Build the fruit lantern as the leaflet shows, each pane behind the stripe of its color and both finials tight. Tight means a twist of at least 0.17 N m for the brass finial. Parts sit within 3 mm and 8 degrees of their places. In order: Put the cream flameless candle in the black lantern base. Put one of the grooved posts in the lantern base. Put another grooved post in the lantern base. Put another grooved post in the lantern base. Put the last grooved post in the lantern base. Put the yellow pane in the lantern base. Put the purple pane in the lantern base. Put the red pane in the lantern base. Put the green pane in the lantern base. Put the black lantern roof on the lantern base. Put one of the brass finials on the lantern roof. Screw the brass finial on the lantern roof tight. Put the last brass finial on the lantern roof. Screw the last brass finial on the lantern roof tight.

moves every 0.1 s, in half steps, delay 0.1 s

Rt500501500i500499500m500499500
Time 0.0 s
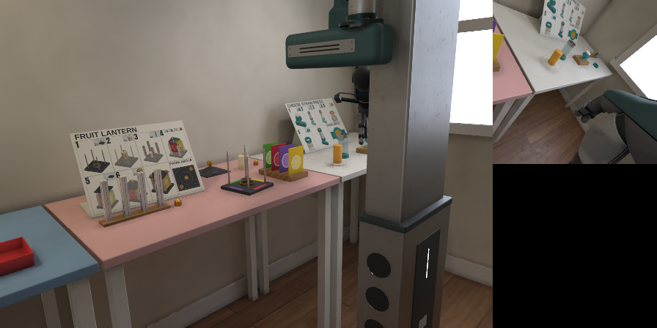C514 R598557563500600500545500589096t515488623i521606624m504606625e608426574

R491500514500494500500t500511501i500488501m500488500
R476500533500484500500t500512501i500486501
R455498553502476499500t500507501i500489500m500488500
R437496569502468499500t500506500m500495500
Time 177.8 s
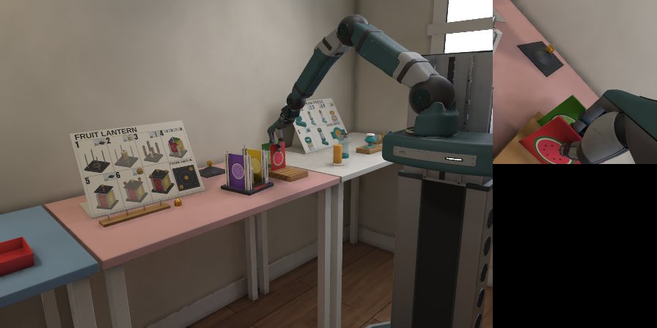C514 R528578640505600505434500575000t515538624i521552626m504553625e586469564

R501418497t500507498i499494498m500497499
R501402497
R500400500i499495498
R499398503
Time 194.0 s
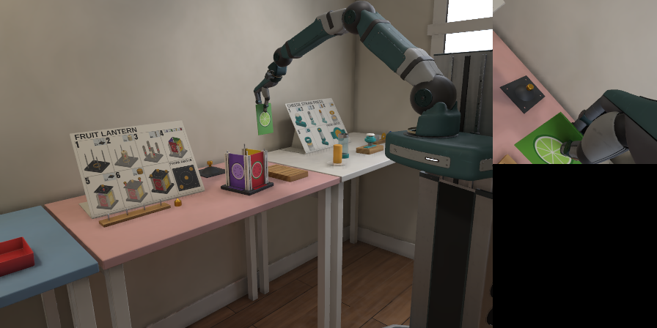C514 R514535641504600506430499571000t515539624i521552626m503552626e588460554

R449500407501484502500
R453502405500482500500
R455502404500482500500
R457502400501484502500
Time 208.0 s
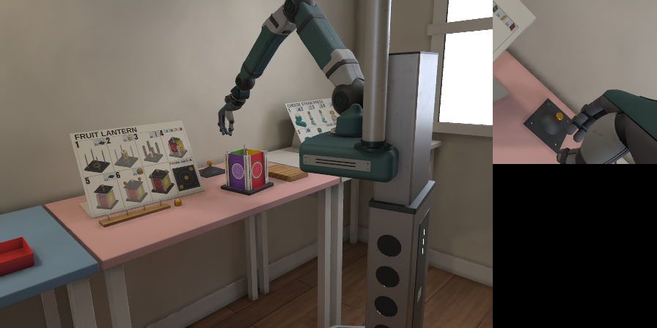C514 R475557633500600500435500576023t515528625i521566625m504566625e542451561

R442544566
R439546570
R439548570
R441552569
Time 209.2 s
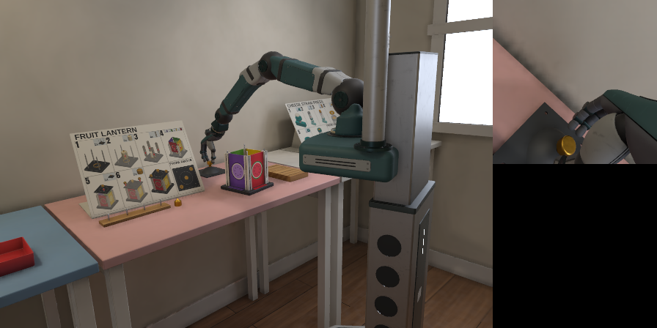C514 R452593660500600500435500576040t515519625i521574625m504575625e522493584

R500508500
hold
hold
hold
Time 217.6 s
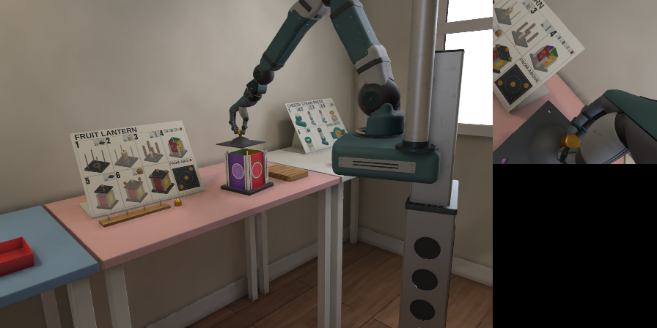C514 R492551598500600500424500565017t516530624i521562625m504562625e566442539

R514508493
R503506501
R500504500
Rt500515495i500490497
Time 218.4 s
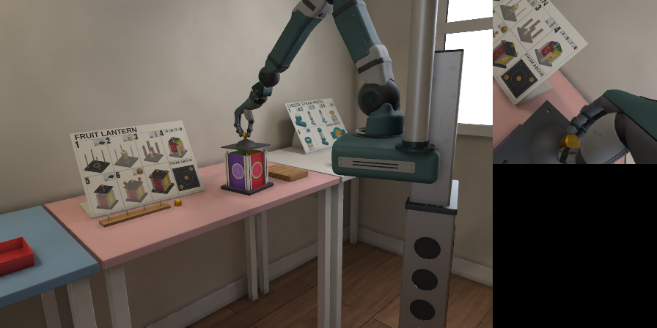C514 R495553596500600500424500565017t515530624i521562625m504562625e568441537

R498498496503494496500
R498498496503494496500
hold
hold
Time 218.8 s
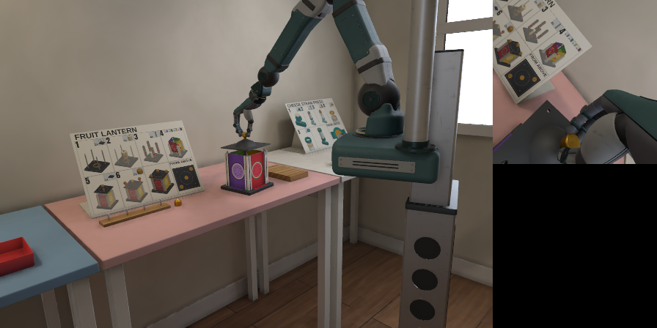C514 R495553595502600502421500562017t515530624i521562625m504562625e568441537

hold
R503500501499504503500
R503500501497506504500
hold
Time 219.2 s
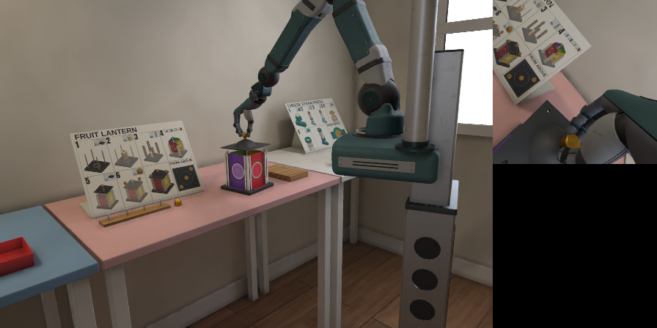C514 R495553595501600502423500563017t515530624i521562625m504562625e568441537

hold
hold
R500498500500502500500
R500500500
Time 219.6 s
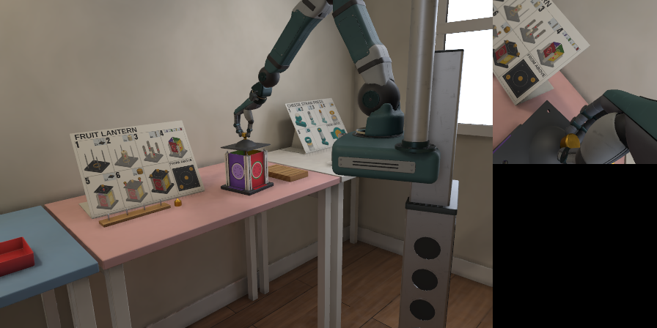C514 R495553595500600501423500564017t515530624i521562625m504562625e568441537

R500504500
R500506500500500500500
R500506500
R500506500
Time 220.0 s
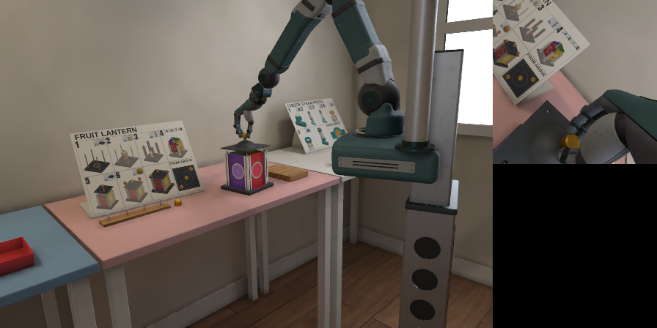C514 R495554595500600501424500564017t515530624i521562625m504562625e567441538

R500506500
hold
hold
hold
R500504500
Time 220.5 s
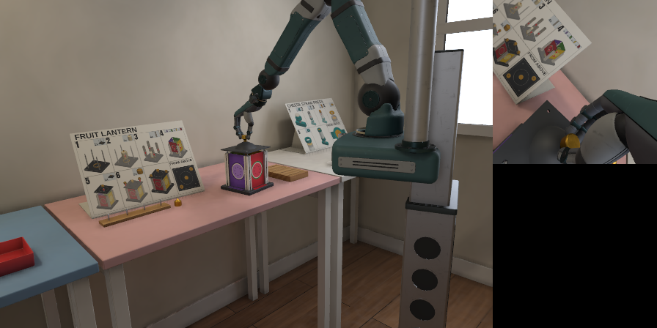C514 R495555595500600501423500564017t515530624i521562625m504562625e567441538

R500510500
R501514502
R501512502
Rt499515496m501492497
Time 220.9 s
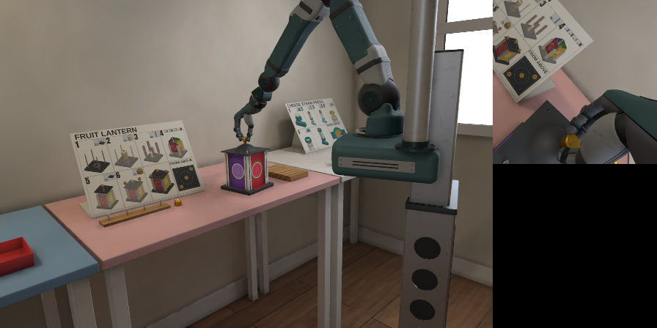C514 R495558596500600501424500564017t515530624i521562625m504562625e566442539

R502502499
hold
hold
R500500500t500512497i499493498m500495498
Rt500504499i500498499m500498499
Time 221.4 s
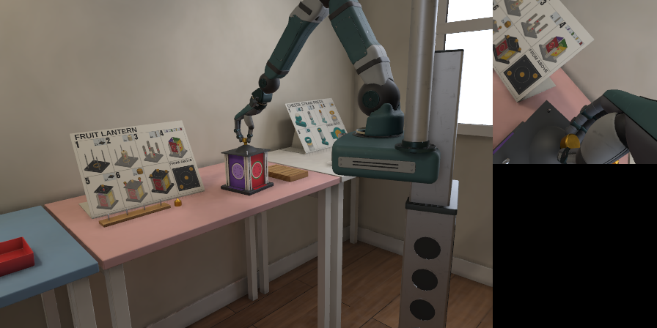C514 R495558596500600501424500564018t515529624i521562625m504562625e565442540

Rt500499500i500501500m500501500
Rt500497500i500503500m500503500
Rt500495500i500505500m500505500
Rt500490500i500512500m500511500
Rt500492500i500510500
Rt500496500i500506500m500506500
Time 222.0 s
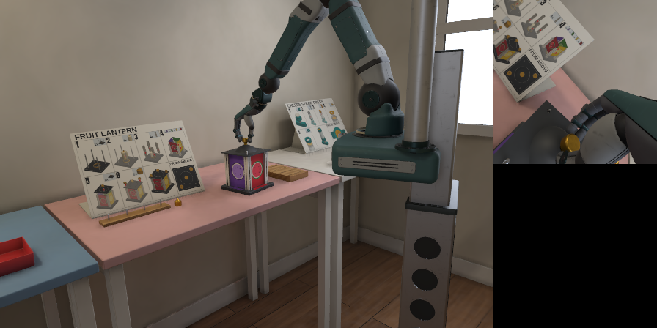C514 R495558596500600501424500564030t515523625i521568625m504569625e565442540

hold
hold
R500496500
R500476500
R496454497
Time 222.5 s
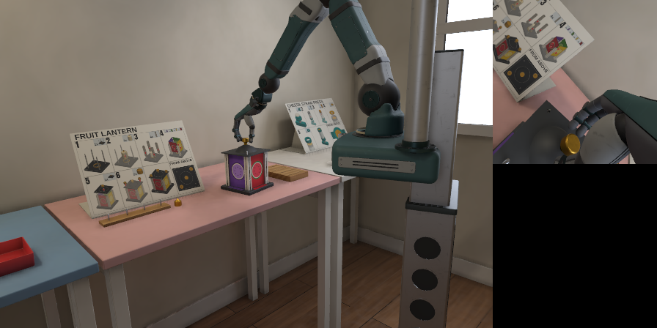C514 R495558595500600501424500564040t515519625i521574625m504575625e565442540

R474448489500494500500
R446456478500490500500
R424476470498486501500
R413492462498484501500
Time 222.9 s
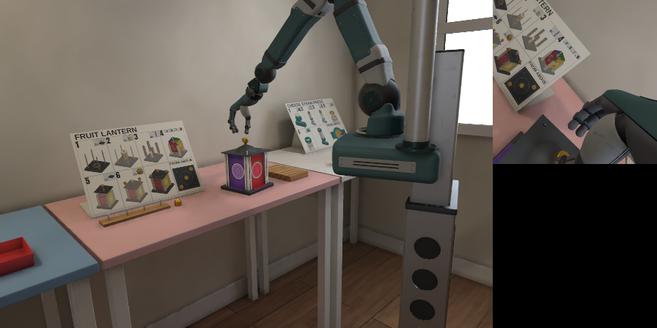C514 R489549593500600501421499561040t515519625i521574625m504575625e567440536

R411500454498484501500
R412502449498484501500
R416502447499484503500
R419502443499486503500
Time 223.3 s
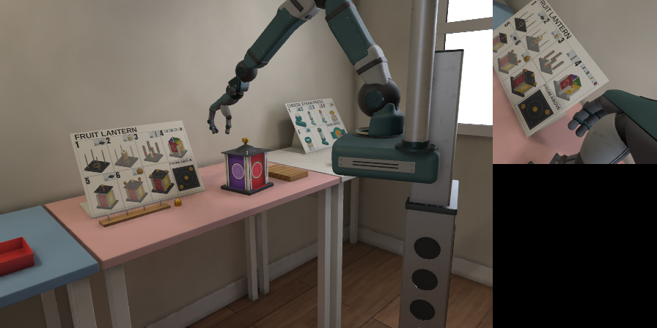C514 R471548585500600500414500552040t515519625i521574625m504575625e559444536

R421502439498486501500
R422502437498486501500
R425500433499486503500
R428500431499486503500
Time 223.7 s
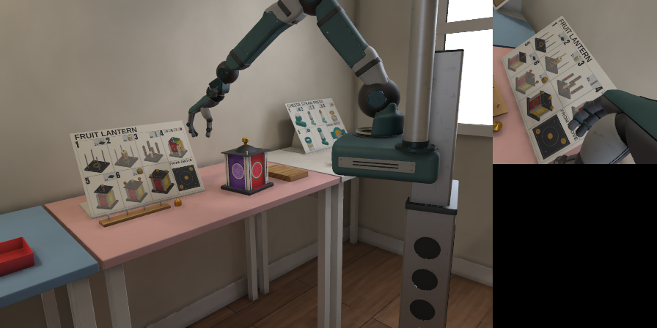C514 R452548571500600498409500541040t515519625i521574625m504575625e548449534

R429500429498486501500
R434500429498486501500
R446500440498488501500
R464500456498492501500
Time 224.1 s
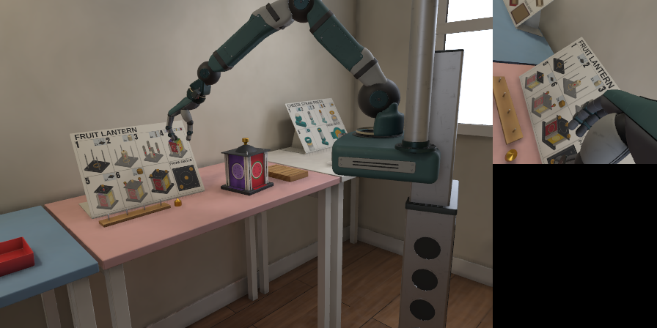C514 R439548559500600498405500532040t515519625i521574625m504575625e542453532

R481500476
R493500490501498502500
hold
hold
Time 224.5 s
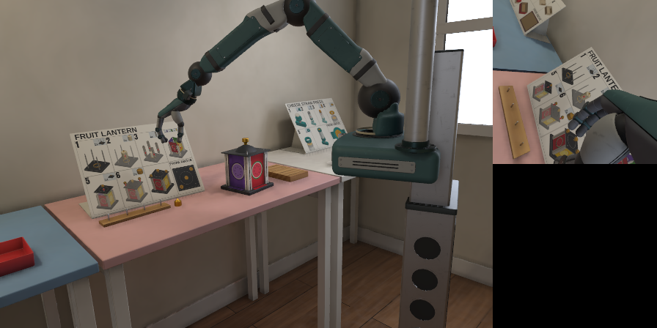C514 R434548553499600497404500529040t515519625i521574625m504575625e539455530

R482512487500496500500
R462526470502492499500
R449546459502488499500
R449564454503486501500
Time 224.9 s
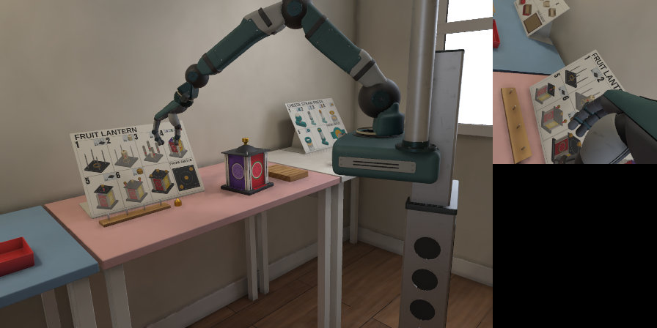C514 R431551550500600498403500526040t515519625i521574625m504575625e535458529

R467582467503490501500
R485596483
R496604493
R500608496
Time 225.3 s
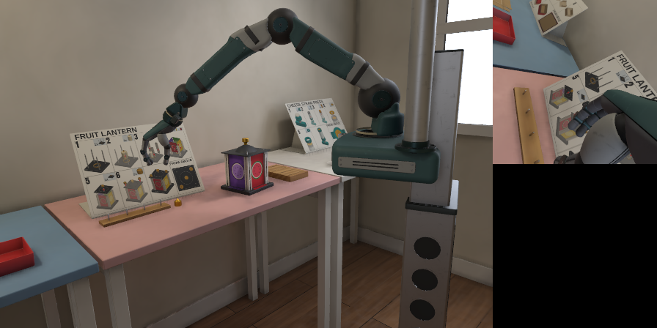C514 R423568543500600499402500519040t515519625i521574625m504575625e525468528

R499608498
R501604502
R501584502
R500560500
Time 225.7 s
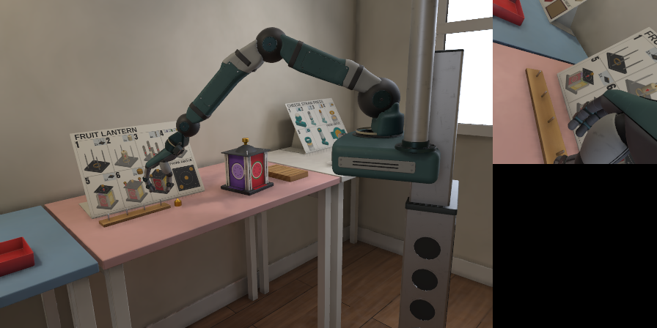C514 R423590543500600499402500519040t515519625i521574625m504575625e518481530

R500536500
R500518500
R500510500
R502506499
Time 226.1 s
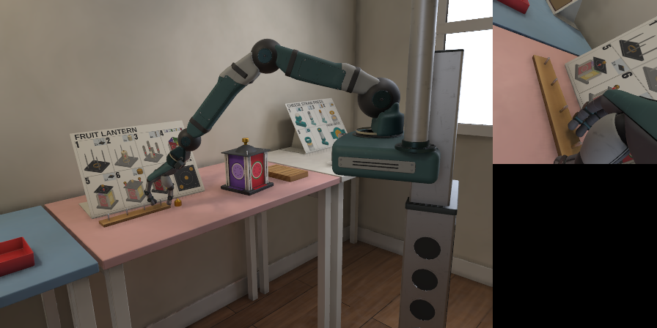C514 R423600543500600499402500519040t515519625i521574625m504575625e515487530

R502504499
hold
hold
hold
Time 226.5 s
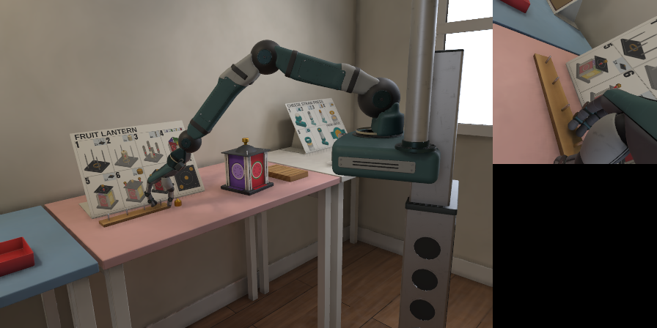C514 R423601543500600499402500519040t515519625i521574625m504575625e515487530

R500476500
R500450500
R500424500
R500410500
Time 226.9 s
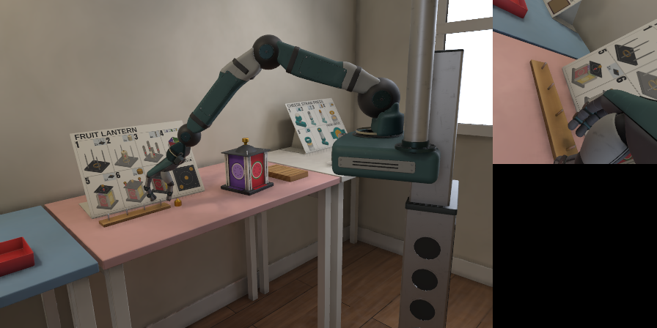C514 R423594543500600499402500519040t515519625i521574625m504575625e516484530

R498404501
R498404501
R500404500
R501402502
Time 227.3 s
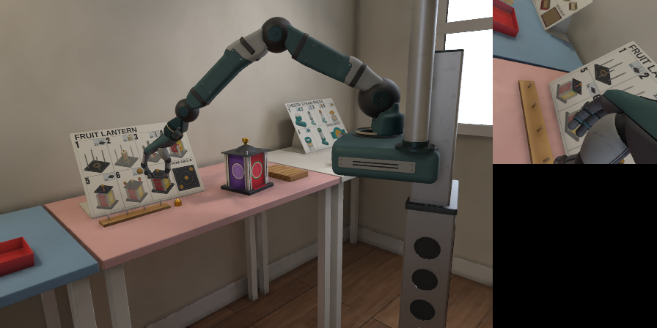C514 R423573543499600499402500519040t515519625i521574625m504575625e523472529

R501400502
R501404502
R500422500
R500444500
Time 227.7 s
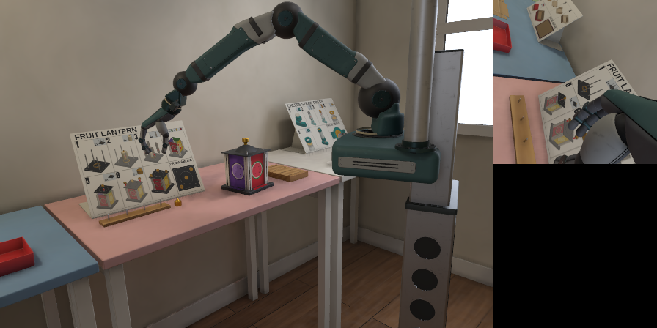C514 R423551543499600499402500519040t515519625i521574625m504575625e531462527

R500472500
R500492500
hold
hold
R517512516500502500500
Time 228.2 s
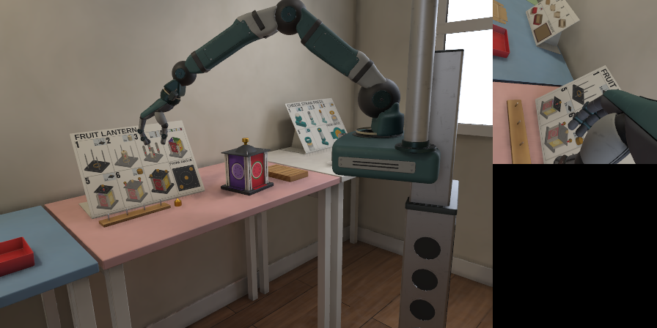C514 R423548543500600499402500519040t515519625i521574625m504575625e532461527

R535528529500506500500
R540556533500506500500
R534580527500504500500
R519598515
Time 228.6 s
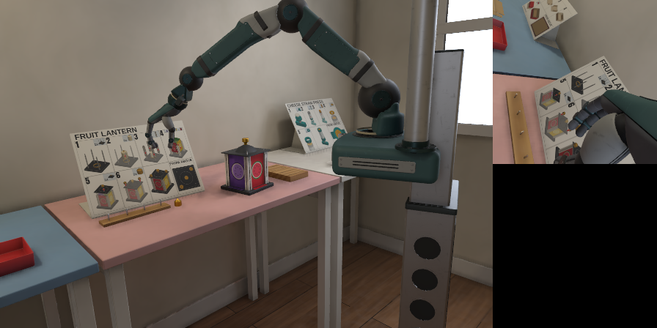C514 R430556548500600500403500522040t515519625i521574625m504575625e532460530

R507604505
R501606502500500500500
R501606502
R501606502
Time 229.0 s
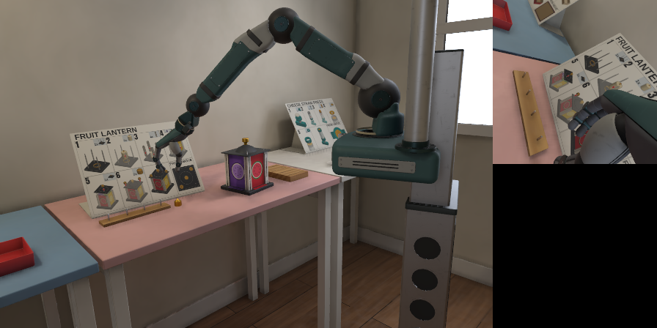C514 R431576549500600500403500523040t515519625i521574625m504575625e527468531

R500602500
R500582500
R500560500
R500536500
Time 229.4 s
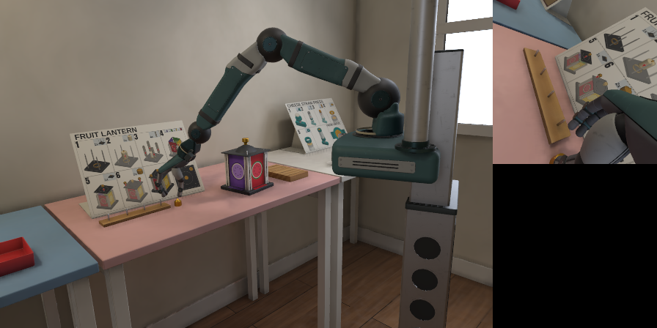C514 R431597550500600500403500523040t515519625i521574625m504575625e519480533

R500518500
R502508499
R503508501
hold
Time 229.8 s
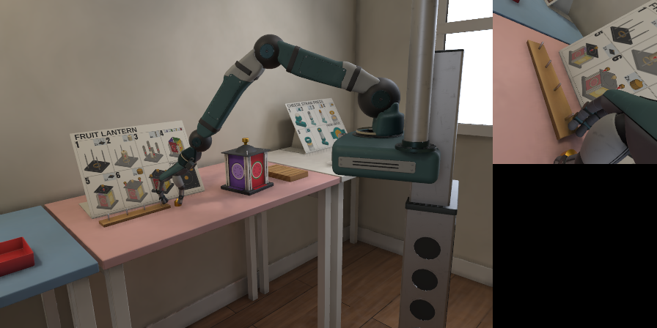C514 R431601550499600500403499523040t515519625i521574625m504575625e517484533

R503508501
hold
Ri500501501
R503504501
R503484501
R501458502
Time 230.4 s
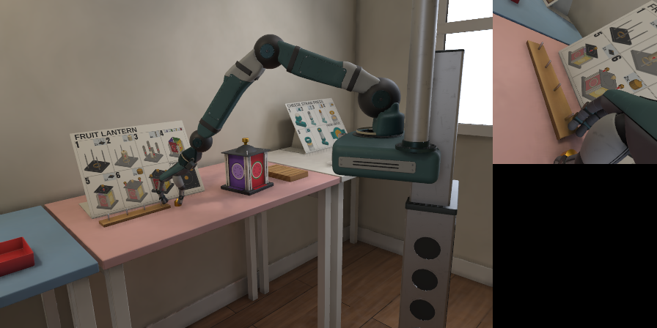C514 R431601550499600500403499523040t515519625i521574625m504575625e517483533

R501426502
R503408501
R500402500
R498402501
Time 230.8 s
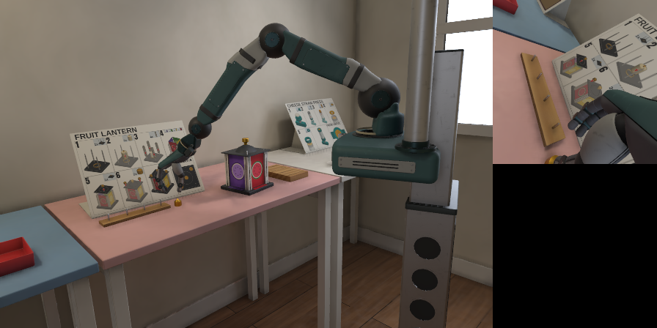C514 R431588550499600500403499523041t515519625i521575626m504575625e522474532

R498402501
R499402503
R499402503
R500406500
